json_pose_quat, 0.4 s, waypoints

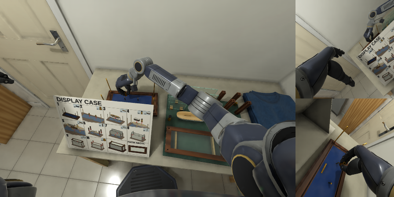R 554 53 904, 1 -3 -100, 27 96 -3, 4, tips 15 36 124, 23 55 125, 6 55 125, -10 41 59, -21 40 53. L 383 408 1192, 18 -11 -98, -85 49 -21, 96, tips 15 12 123, 21 -106 124, 4 -106 125, -13 -107 122, -28 -104 102. Base. Head -9 56. Camera 104 -8 1509, 54 -8 -84, -15 -99 0
{"right": {"position": [0.554, 0.053, 0.904], "rotation": [0.008, 0.135, 0.991, -0.015], "gripper": 0.004, "thumb": [0.015, 0.036, 0.124], "index": [0.023, 0.055, 0.125], "middle": [0.006, 0.055, 0.125], "ring": [-0.010, 0.041, 0.059], "little": [-0.021, 0.040, 0.053]}, "left": {"position": [0.383, 0.408, 1.192], "rotation": [0.052, -0.496, 0.862, -0.092], "gripper": 0.096, "thumb": [0.015, 0.012, 0.123], "index": [0.021, -0.106, 0.124], "middle": [0.004, -0.106, 0.125], "ring": [-0.013, -0.107, 0.122], "little": [-0.028, -0.104, 0.102]}, "base": [0.000, 0.000, 0.000], "head": [-0.149, 0.986]}

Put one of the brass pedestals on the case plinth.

{"right": {"position": [0.556, 0.064, 0.885], "rotation": [0.012, 0.106, 0.994, -0.009], "gripper": 0.000, "thumb": [0.015, 0.041, 0.123], "index": [0.023, 0.052, 0.124], "middle": [0.006, 0.053, 0.124]}, "left": {"position": [0.382, 0.408, 1.192]}, "base": [-0.001, 0.001, 0.000], "head": [-0.146, 0.982]}
